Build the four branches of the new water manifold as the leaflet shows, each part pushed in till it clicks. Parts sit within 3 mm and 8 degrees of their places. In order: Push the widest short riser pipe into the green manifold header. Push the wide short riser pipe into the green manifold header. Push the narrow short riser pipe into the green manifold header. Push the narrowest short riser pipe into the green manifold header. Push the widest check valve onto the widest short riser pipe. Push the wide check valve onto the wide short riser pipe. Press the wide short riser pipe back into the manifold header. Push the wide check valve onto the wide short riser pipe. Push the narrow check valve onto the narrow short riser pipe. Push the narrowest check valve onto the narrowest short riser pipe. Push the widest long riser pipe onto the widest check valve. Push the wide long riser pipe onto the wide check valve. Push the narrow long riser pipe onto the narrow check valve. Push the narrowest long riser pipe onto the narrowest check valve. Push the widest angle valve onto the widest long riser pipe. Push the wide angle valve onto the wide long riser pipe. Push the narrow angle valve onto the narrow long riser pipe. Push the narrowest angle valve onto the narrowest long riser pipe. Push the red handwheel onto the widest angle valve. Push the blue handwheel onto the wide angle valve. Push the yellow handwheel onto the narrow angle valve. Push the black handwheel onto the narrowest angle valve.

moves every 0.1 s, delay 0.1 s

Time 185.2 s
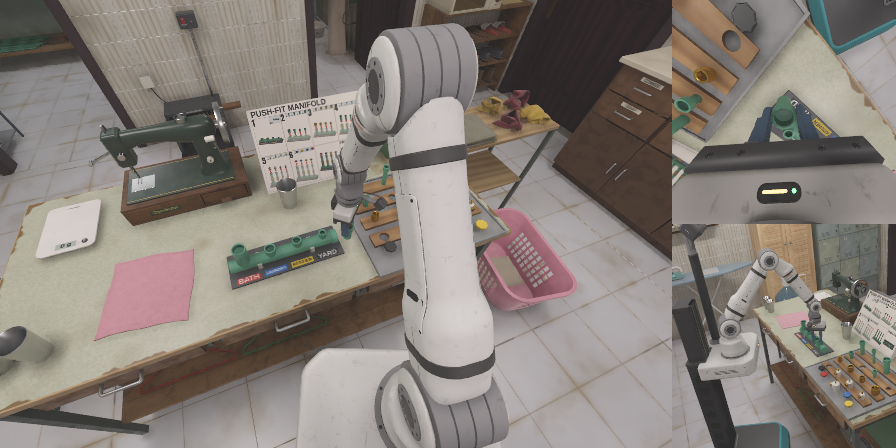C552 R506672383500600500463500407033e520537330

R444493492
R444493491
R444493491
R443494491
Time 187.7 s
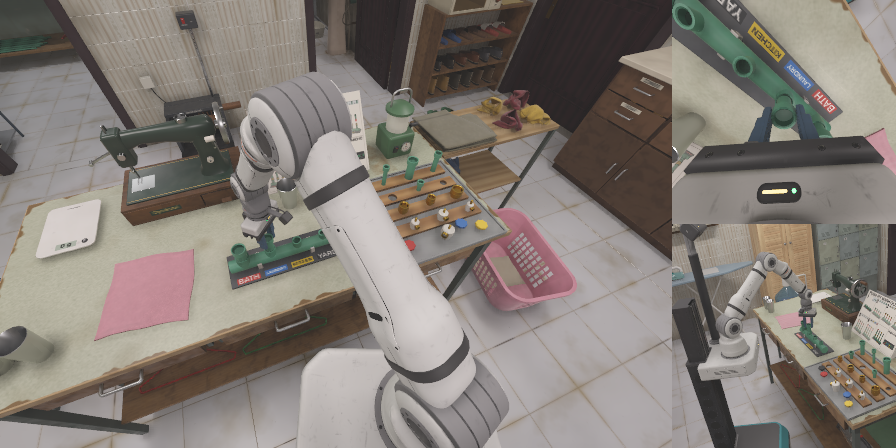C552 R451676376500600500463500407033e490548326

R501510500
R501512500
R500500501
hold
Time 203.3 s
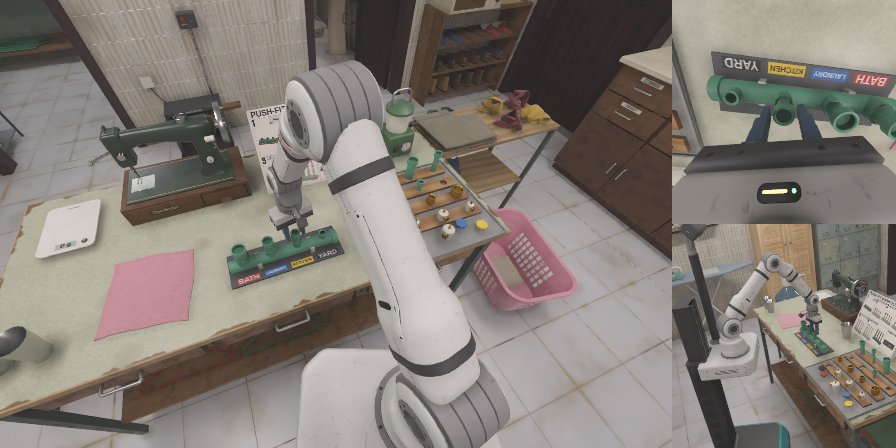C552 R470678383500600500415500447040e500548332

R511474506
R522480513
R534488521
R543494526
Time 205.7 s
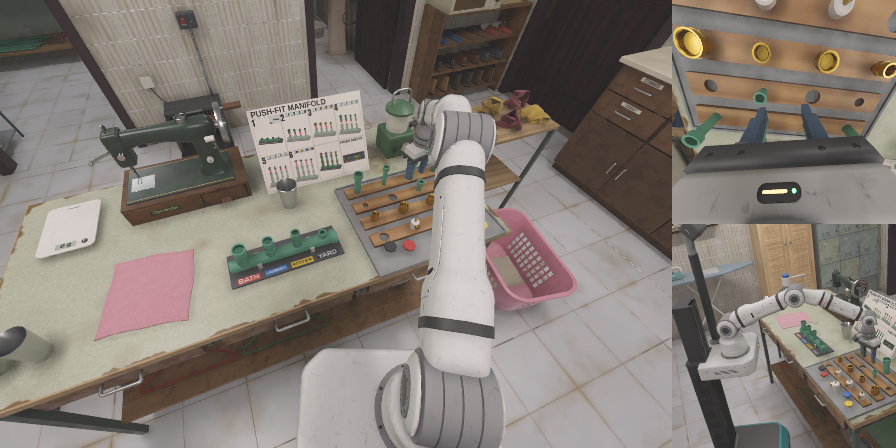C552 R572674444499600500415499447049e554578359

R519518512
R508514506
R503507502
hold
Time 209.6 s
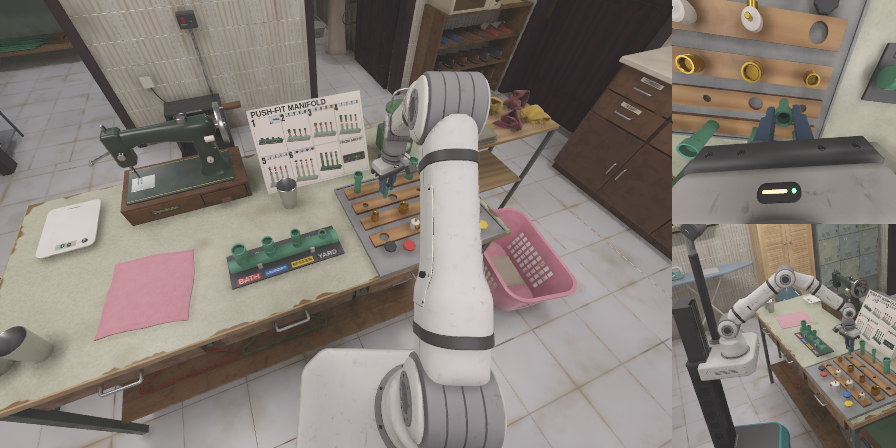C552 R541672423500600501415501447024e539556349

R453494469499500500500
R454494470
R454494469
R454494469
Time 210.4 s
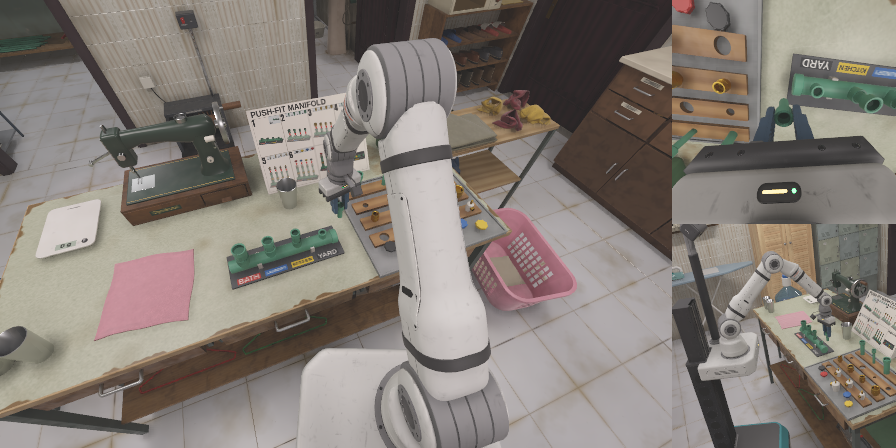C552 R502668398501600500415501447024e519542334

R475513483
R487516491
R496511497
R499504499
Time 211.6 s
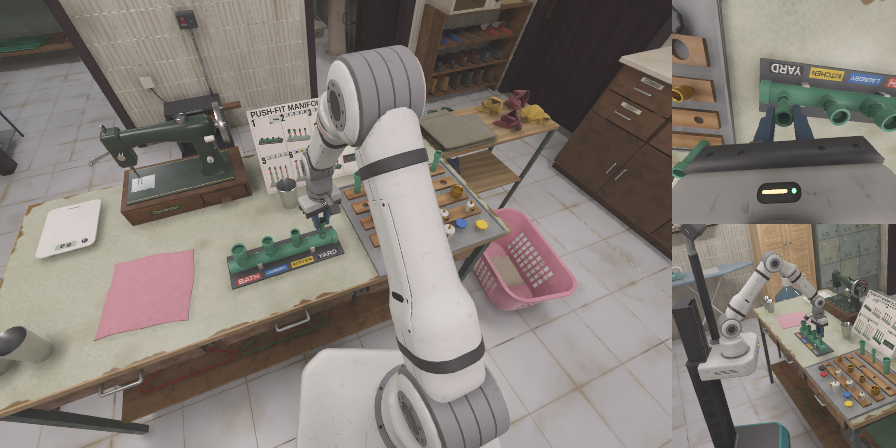C552 R490675390500600500415500447024e511544334

R500505500
R500505500
R500505500
R500505500
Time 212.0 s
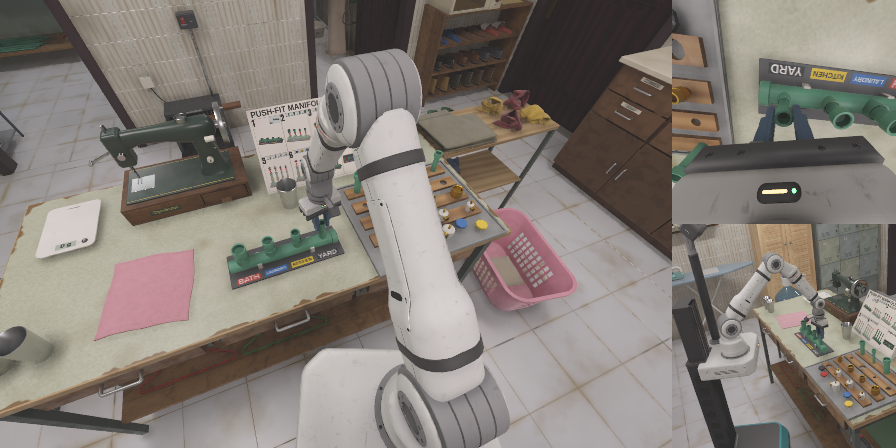C552 R490678390500600500415500447024e511546335

R500505500
R501505500
R501505500
R500506500
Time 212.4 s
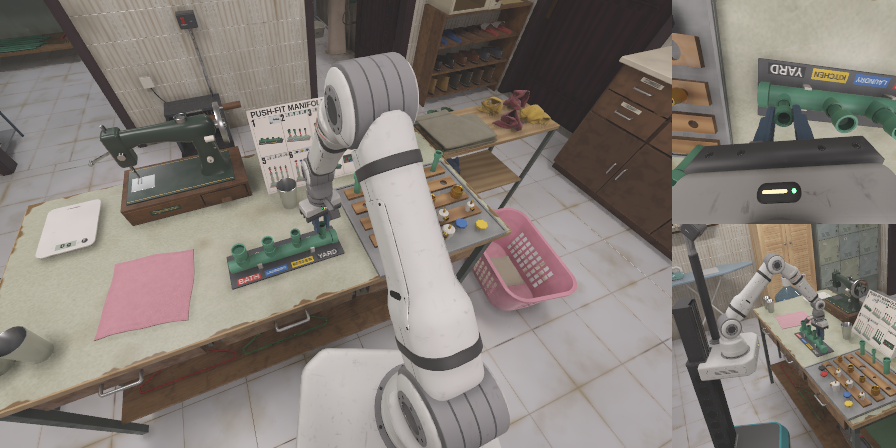C552 R490680390500600500415500447024e511547336

R500508500
R500510500
R500512500
R500501501
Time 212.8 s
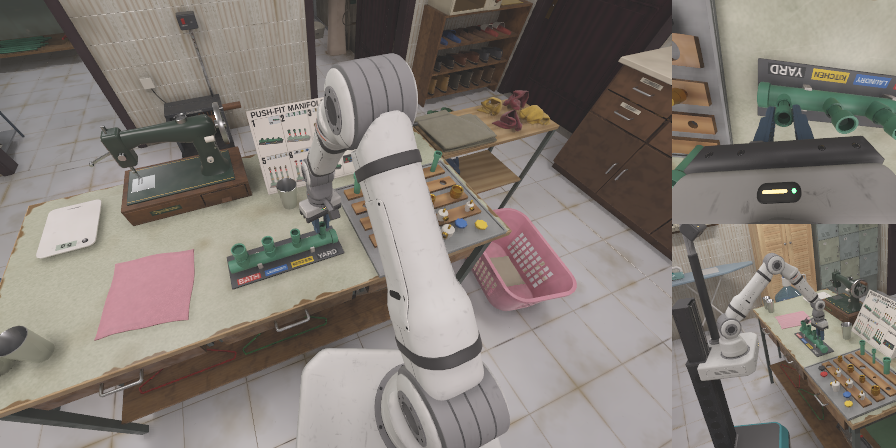C551 R490680391500600500415500447024e510547338

hold
R500499500
hold
hold
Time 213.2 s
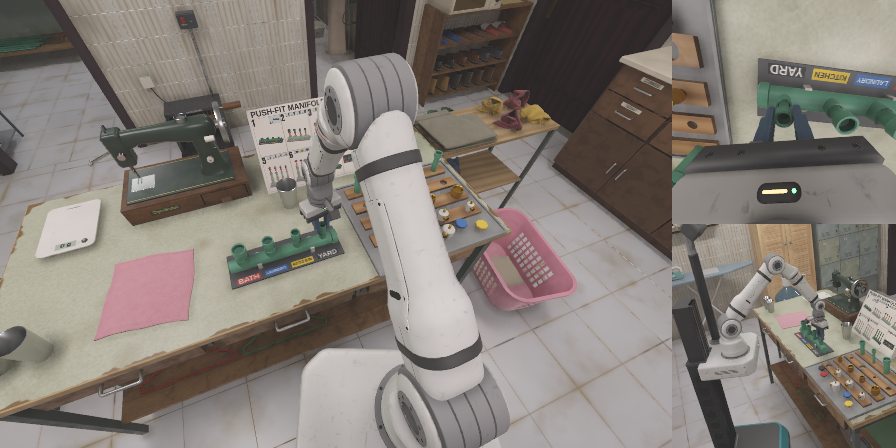C552 R490680391500600500415500447024e510547337

hold
hold
R500498500
hold
hold
R500500500
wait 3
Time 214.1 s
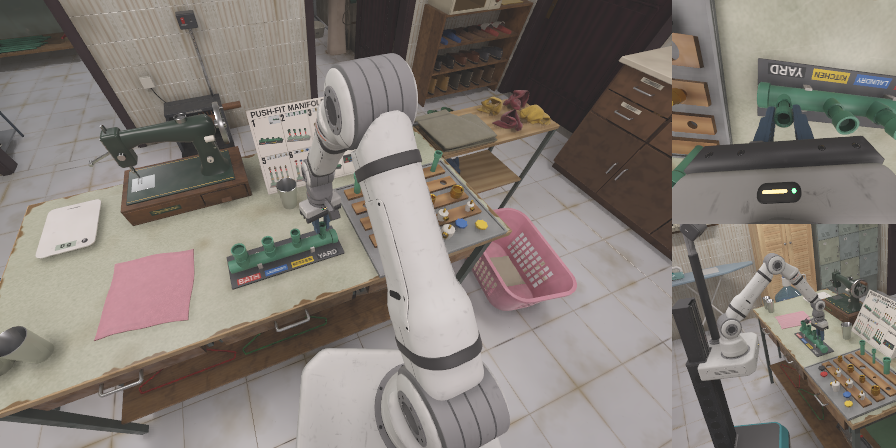C552 R490680390500600500416500447024e510547337

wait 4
R500500500500500500514
R500500500500500500510
hold
hold
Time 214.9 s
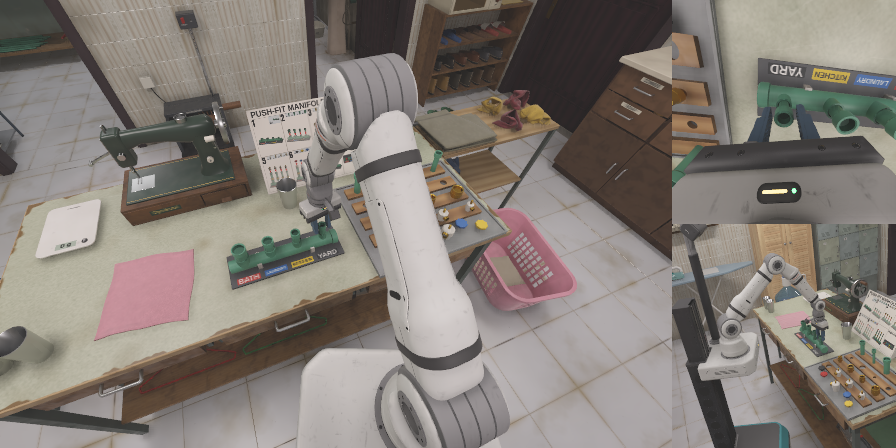C552 R490680390500600500416500446036e510547337

R500497500500500500534
R500485500
R502474500
R510472503
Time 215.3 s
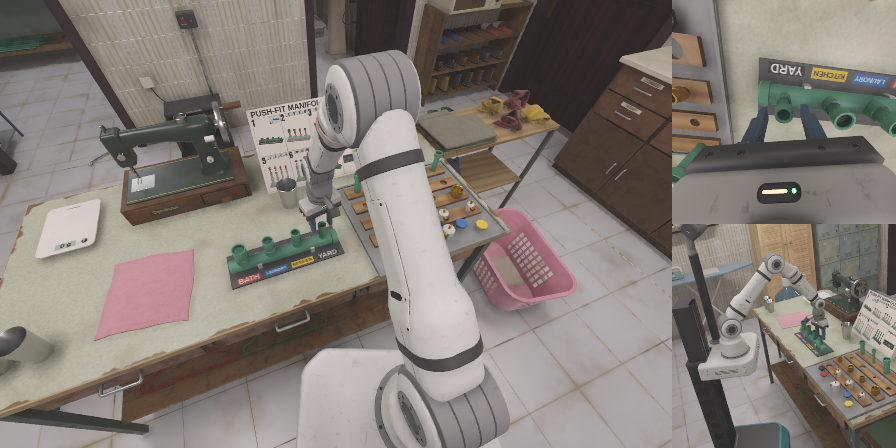C552 R490676390500600500416500446050e511546335

R521478508
R534486515
R545493519
R550498521
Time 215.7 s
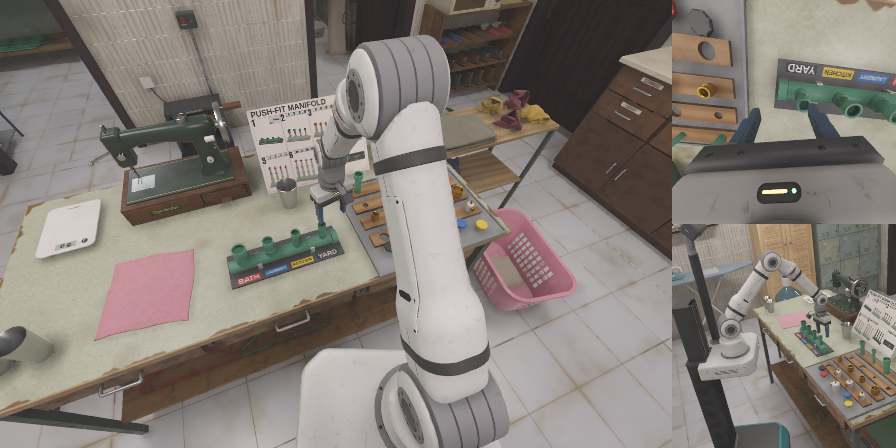C552 R500668395500600500416500447068e517541333

R551502521
R551503521
R552504521
R552504522
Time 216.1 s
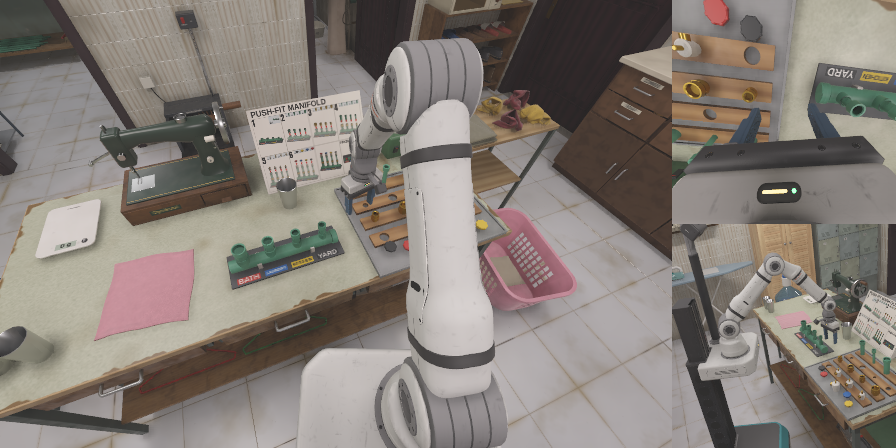C552 R522669403500600500416500446068e528543337

R551504521
R550504522
R551504522
R552504522
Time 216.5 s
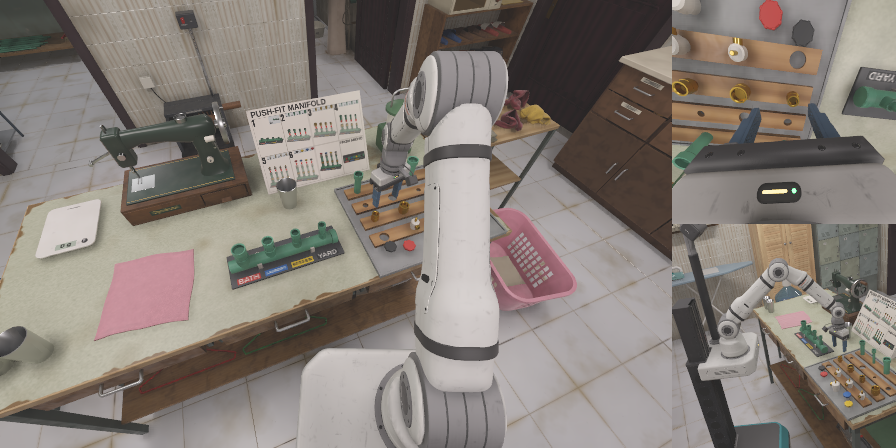C552 R543671412500600500416500446068e539548343

R551504521
R551504521
R551504521
R551504522
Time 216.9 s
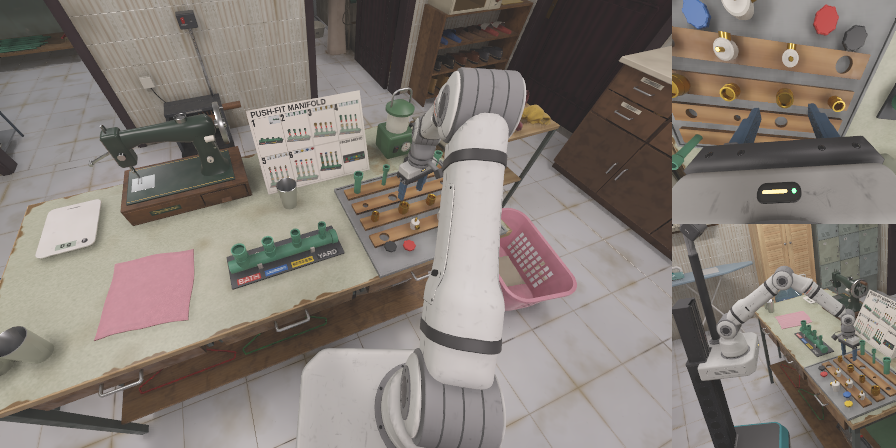C552 R565672421500600500416500446068e550555347

R551504522
R551503522
R552504522
R552505522
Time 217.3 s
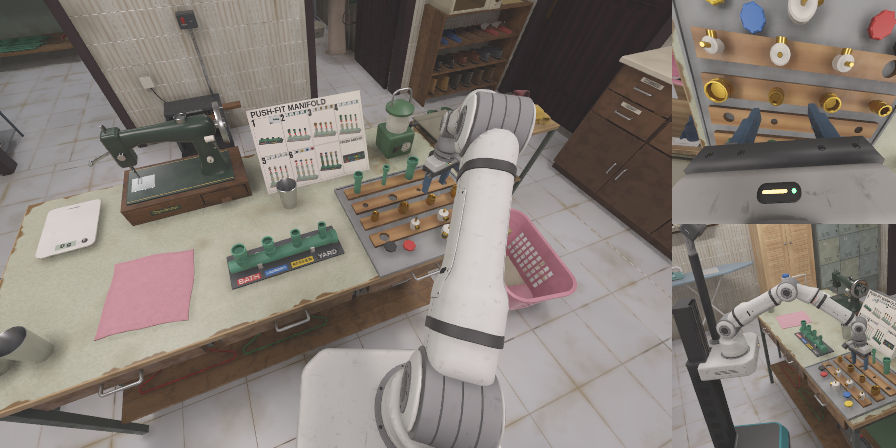C552 R586674430500600500415500447068e562566352

R550508521
R547511520
R540514517
R528517512
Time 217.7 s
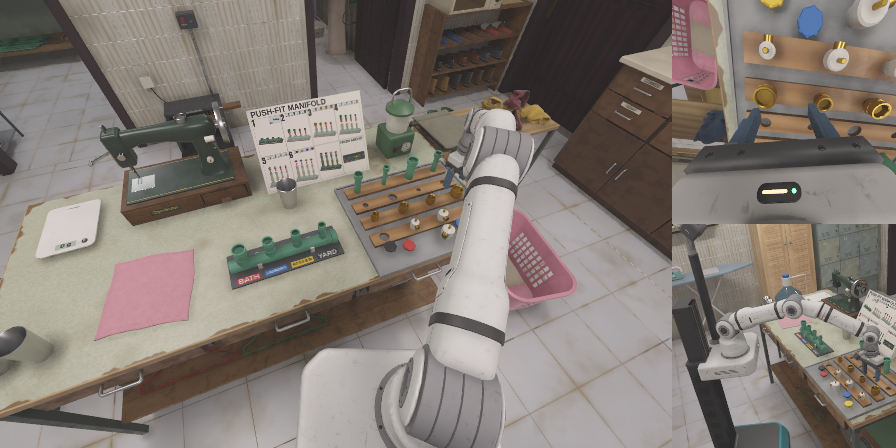C552 R607678438500600500415500447068e572584356

R515517507
R505511503
R501504501
hold
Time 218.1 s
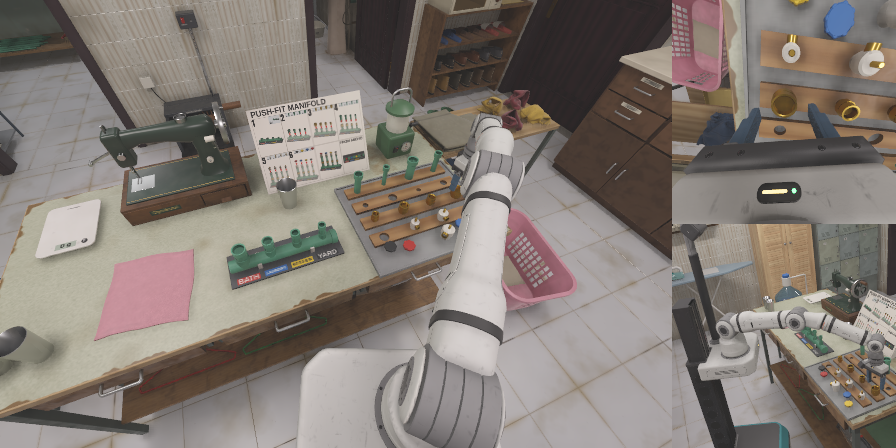C552 R612684440500600500415500447068e577599358

hold
R500507500
R500514499500500501500
R500519499
R500519500
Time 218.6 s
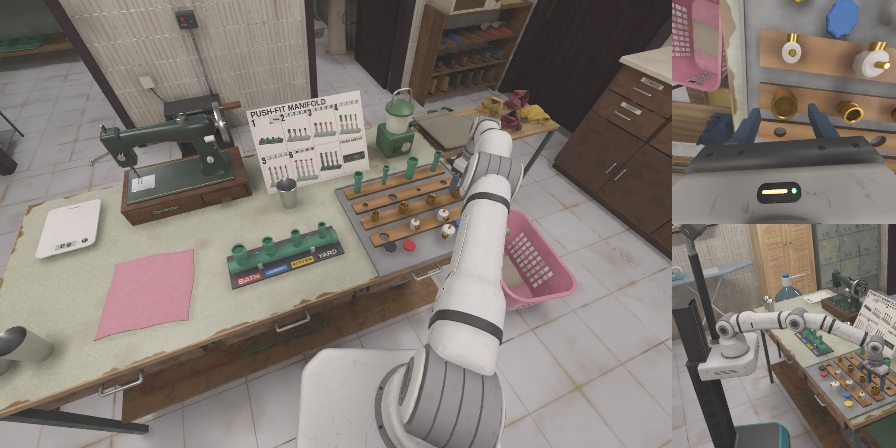C552 R612686440500600500415500447068e577600358

R500518500
R500516499
R500509500
hold
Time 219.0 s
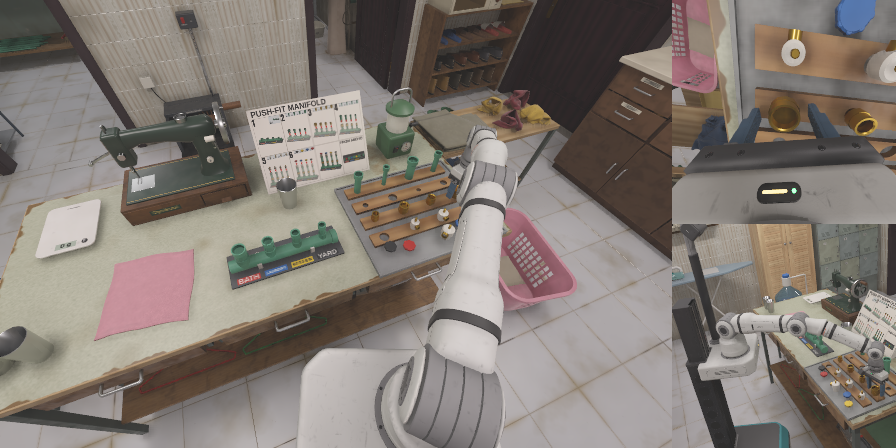C552 R612694440500600500415500447068e577606359

hold
R500499500500500500465
hold
hold
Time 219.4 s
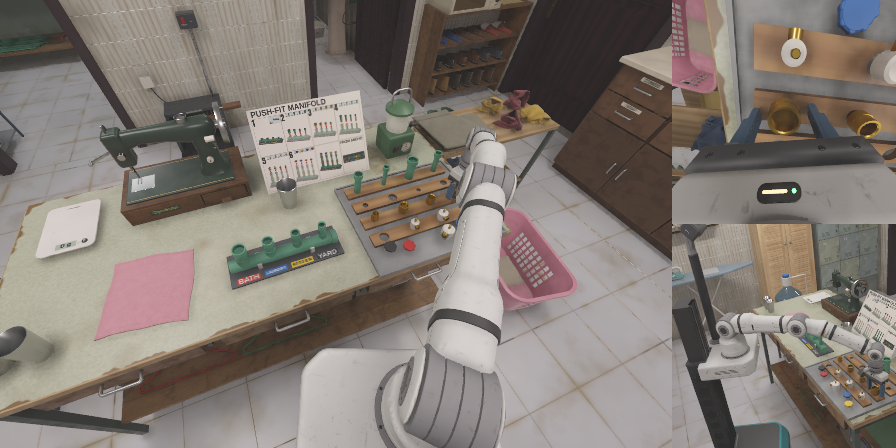C552 R612695440500600500415500447062e577607359

hold
hold
hold
hold
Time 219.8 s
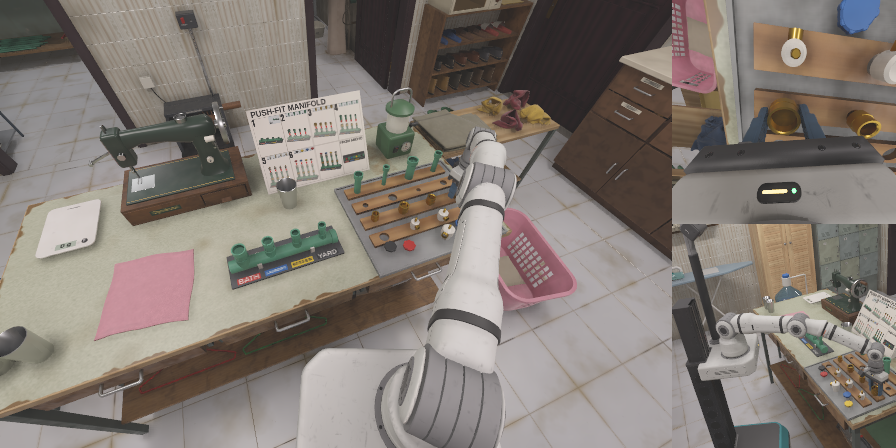C552 R612695440500600500415500447043e577607359

hold
R500487499
R499475499
R493467497
R484469493
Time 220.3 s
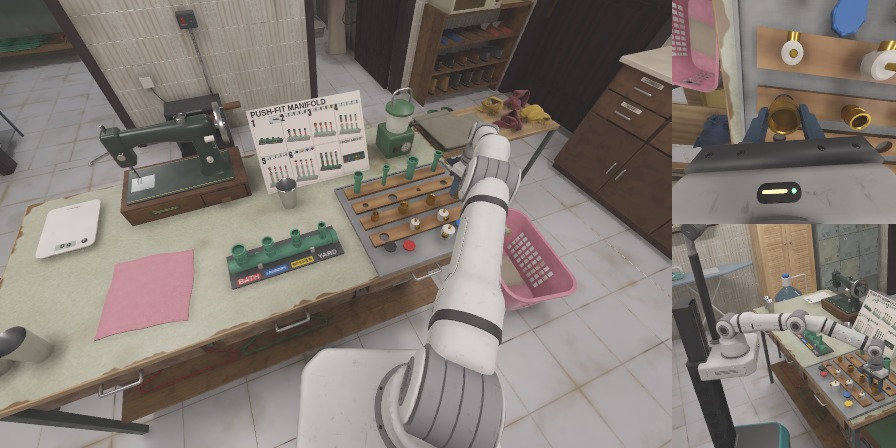C552 R612688440500600500415500447043e577602358

R470473488
R458478482
R451484479
R449487478500500500500
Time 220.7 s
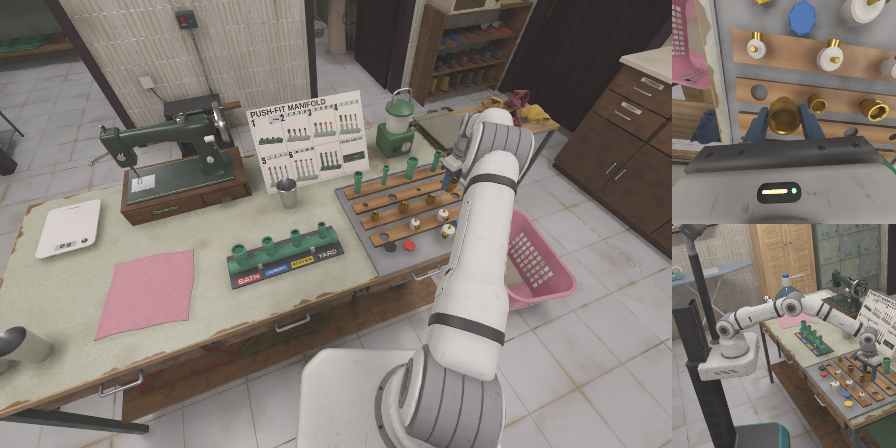C552 R598679435500600500415500447043e571582356

R449490478
R449491478
R450491479
R450491479
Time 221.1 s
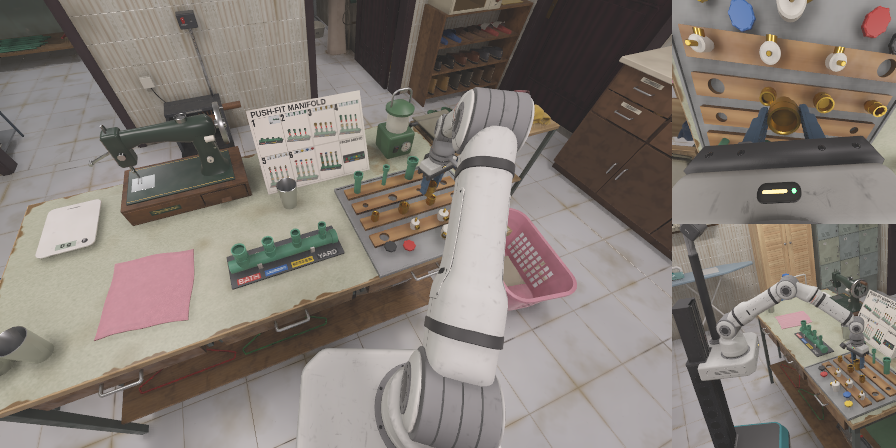C552 R577675426500600501415500447043e560564351

R449491479
R449491479
R449491479
R449491479
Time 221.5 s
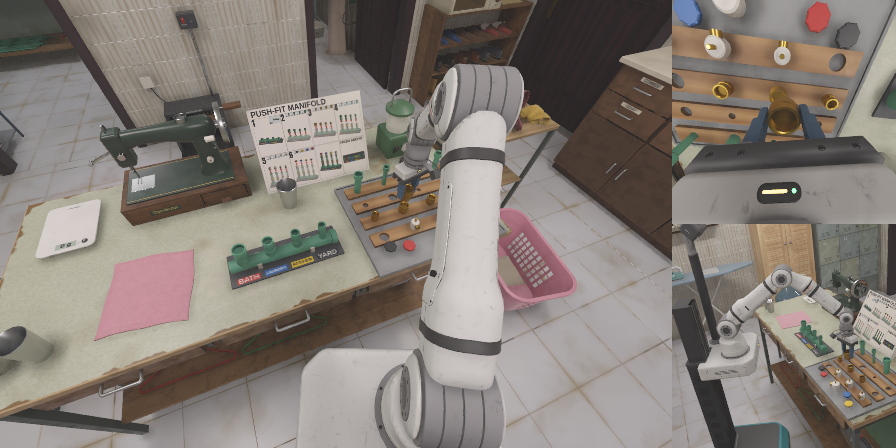C552 R556671418500600501415500447043e549554346

R449491479
R450491479499500500500
R450491479
R450491479
